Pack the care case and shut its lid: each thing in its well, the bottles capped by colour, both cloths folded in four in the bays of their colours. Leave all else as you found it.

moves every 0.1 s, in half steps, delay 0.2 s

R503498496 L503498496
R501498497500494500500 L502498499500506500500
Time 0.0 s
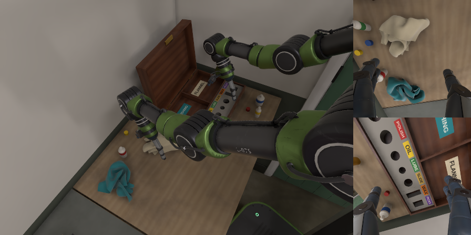C552 R547713455500600500432500573126t500425646i512574647m488574647e591627408 L467713380500600500568500427126t500575645i512426647m488426647e511627333

R500498500500486500500 L500498500500514500500
R498496501500476500500 L499498503500524500500
R497498504500466500500 L499498503500532500500
R497498504500462500500 L497498504500538500500
R497498504500458500500 L498498501500542500500
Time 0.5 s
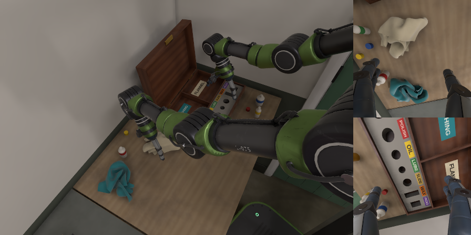C552 R547713456500600500425500567126t500425646i512574647m488574647e590626409 L466713380500600500561500421126t500575645i512426647m488426647e510626334

R497496504501458502500 L497498504500542500500
R496498502500458500500 L497498504501542502500
R499498503502458499500 L497496504501542502500
R497498504502458499500 L497498504501542502500
R499498503500458500500 L497498504498542501500
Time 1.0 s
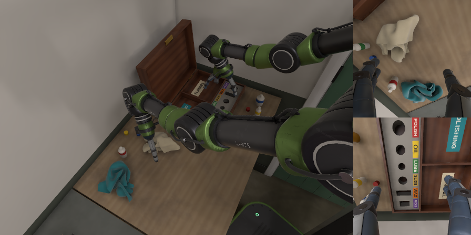C552 R546713457500600499408500540126t500425646i512574647m488574647e588625408 L465714382500600500534500406126t500575645i512426647m488426647e511625337

R498498501500458500500 L498496501498542501500
R504494496501458502500 L504492498500542500500
R512490487503458501500 L509490491500542500500
R524484477503458501500 L517484485501542502500
R531480469502458499500 L522480478501542502500
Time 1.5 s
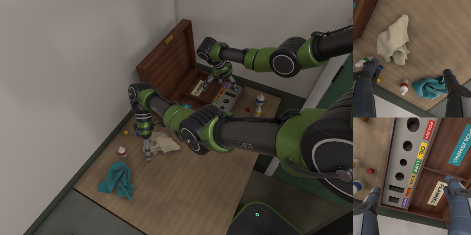C552 R545713458500600500400500509126t500425646i512574647m488574647e588627405 L464713383500600500502500400126t500575645i512426647m488426647e514627337

R536478464500458500500 L528478475500542500500
R538478463500458500500 L528476475500542500500
R538478463500458500500 L528476475500542500500
R538478463500458500500 L528478475500542500500
R538478463500458500500 L527478473498542501500
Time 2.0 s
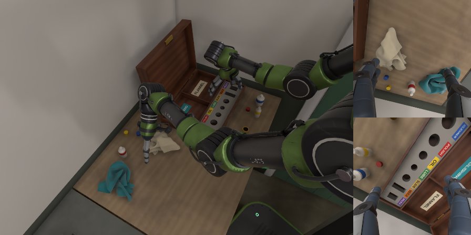C552 R551709452499600500402500480126t500425646i512574647m488574647e599640392 L468710379500600500474500403126t500575645i512426647m488426647e524638327

R538478463500458500500 L527478473498542501500
R537478462502458499500 L529478472500542500500
R537476462502458499500 L527478473500542500500
R538476463502458499500 L527478473500540500500
R538478463500460500500 L526476476501540502500
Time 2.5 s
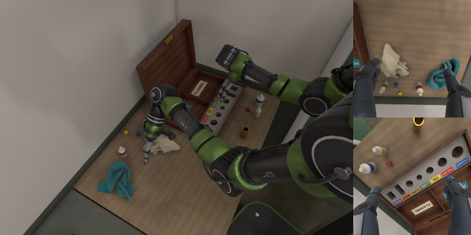C552 R560704443499600500415500448126t500425646i512574647m488574647e611648381 L475704373500600500442500419126t500575645i512426647m488426647e533646317

R538478463500460500500 L529476477500542500500
R536478464500458500500 L526476476500542500500
R538478463500458500500 L526478476500542500500
R538478465500458500500 L525478474500542500500
R537478466500460500500 L526480476500540500500
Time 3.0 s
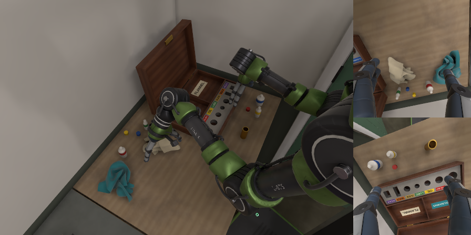C552 R567700436499600500433500426126t500425646i512574647m488574647e623653370 L480700369500600500421500438126t500575645i512426647m488426647e541650307

R533480468500464500500 L523480479500536500500
R527484473500470500500 L521484483500530500500
R519488479500478500500 L515488486500522500500
R513492487500486500500 L509494491500514500500
hold
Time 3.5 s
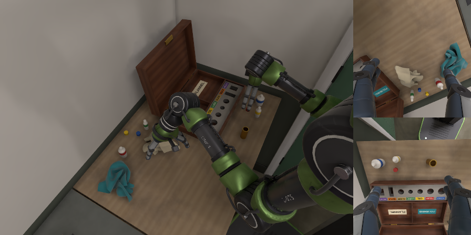C552 R574696429499600500457500410126t500425646i512574647m488574647e634654362 L485696364500600500407500463126t500575645i512426647m488426647e547653298

L501498497
hold
hold
hold
hold
hold
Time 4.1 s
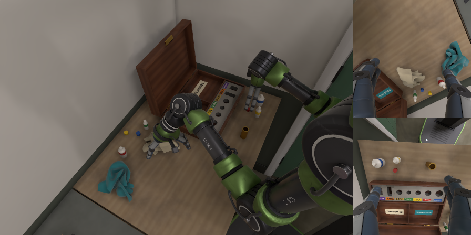C552 R575695428500600500463500407126t500425646i512574647m488574647e637654360 L486695363500600500405500469126t500575645i512426647m488426647e548653296

R503498496 L504498498
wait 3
L501498497 B501499501
B506494508
B515484519
B525473531
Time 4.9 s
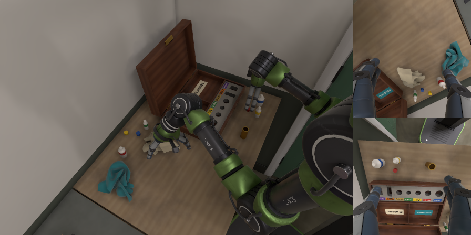C552 R576695428499600500463500407126t500425646i512574647m488574647e637654360 L486695363500600500405500469126t500575645i512426647m488426647e548653296

B533465541
B539460548
B543457552
B543456552
B539460549
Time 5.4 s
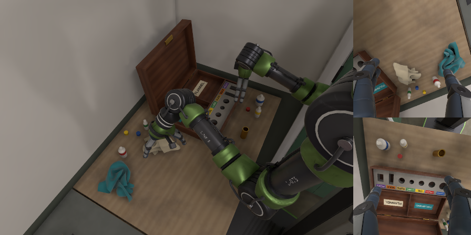C552 R564694440499600500472500404126t500425646i512574647m488574647e631654383 L482694366500600500409500459126t500575645i512426647m488426647e551653309

B533466542
B526474533
B516483521
hold
hold
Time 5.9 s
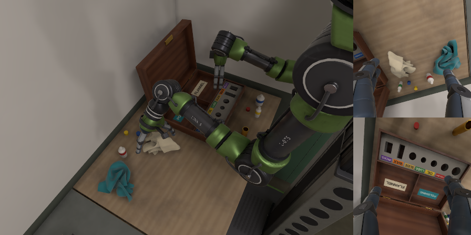C552 R540695462500600499490499400126t500425646i512574647m488574647e618654413 L473695374500600499418500443126t500575645i512426647m488426647e552653327

R506496490t500501500i500499500m500499500 B500500500
R511502481t500509500i500491500m500491500
R517510471t500512500i500488500m500488500
R528516453500498500500t500511500i500489500m500489500
R541516435t500511499i500490499m500490499
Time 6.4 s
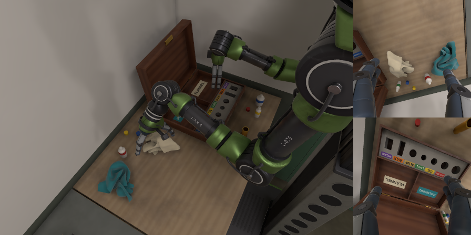C552 R539694460499600500492500400125t500428646i512570647m488570647e618654415 L473694372500600500419500442126t500575645i512426647m488426647e552653328

R548516422500498500500t500511500i500489500m500489500
R548516418500498500500t500511500i500489500m500489500
R548518418t500512500i500488500m500488500
R546520421500496500500t500511500i500489500m500489500
R544522422t500501500i500499500m500499500
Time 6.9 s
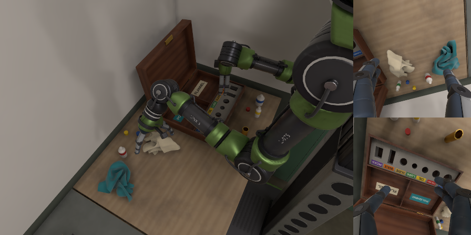C552 R547698447500600500493500400088t500447646i512552647m488552647e630653413 L472695373500600500419500442126t500575645i512426647m488426647e552653328

R544520422t500510499i500492499m500492499
R547520420497498499500t500503500i500497500m500497500
R550522421t500504500i500495500m500495500
R547528423497496499500t500513498i500490499m500490499
R544534427t500501500i500499500m500499500
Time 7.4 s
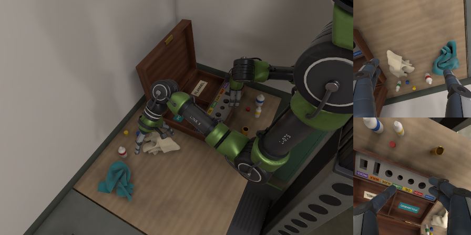C552 R555702432499600501495501400066t500458645i512542646m488542646e642651417 L472695373500600500419500442126t500575645i512426647m488426647e551653328

R541540430500496500500
R540544433500496500500
R537544439
R533540445497496499500
R528532457
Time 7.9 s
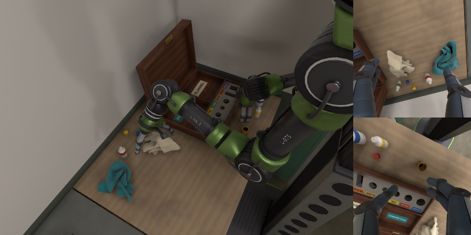C552 R564709416499600501497501400059t500462645i512538647m488538647e645649427 L472695373500600500419500442126t500575645i512426647m488426647e551653328

R521522467
R513512482
hold
hold
R501500497
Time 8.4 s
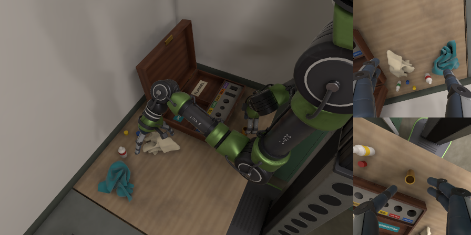C552 R571717406500600501499501400062t500460646i512539647m488539647e643649433 L472695373500600500419500442126t500575645i512426647m488426647e551653328

hold
R502502499t500504500i500496500m500496500
R502508504t500505500i500495500m500495500
R501516506t500505500i500495500m500495500
R501524511t500501500i500499500m500499500
R501530511t500508498i500494499m500494499
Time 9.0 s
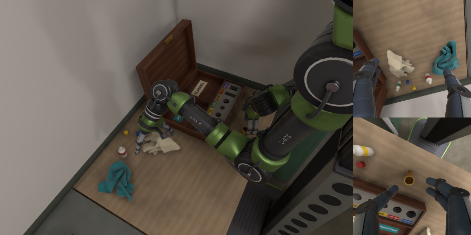C552 R571718406500600500499500400055t500464646i512536647m488536647e643649432 L472695373500600500419500442126t500575645i512426647m488426647e551653328

R501536511t500502500i500498500m500498500
R501538506t500507499i500494499m500494499
R501536502t500498501i500500501m500500501
R502530499
R502524499
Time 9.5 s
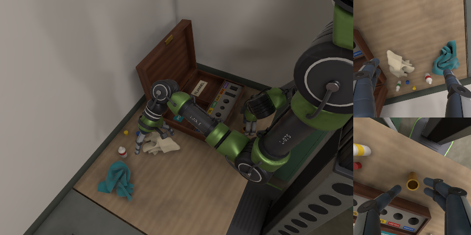C552 R571725408500600500499500400043t500470645i512530646m488530646e644649431 L472695373500600500419500442126t500575645i512426647m488426647e551653328

R502518499i500501500m500501500
hold
R502504499
hold
hold
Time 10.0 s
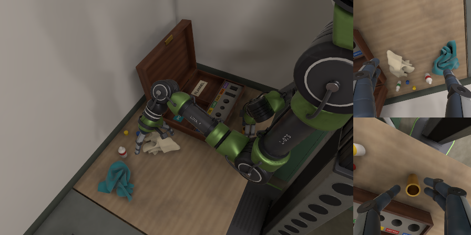C552 R571730408500600500500500400048t500467646i512532647m488532647e643649431 L472695373500600500419500442126t500575645i512426647m488426647e551653328

Rt500505500i500495500m500495500
hold
Rt500505500i500495500m500495500
Rt500505500i500494500m500494500
Rt500505500i500494500m500494500
Rt500505500i500494500m500494500
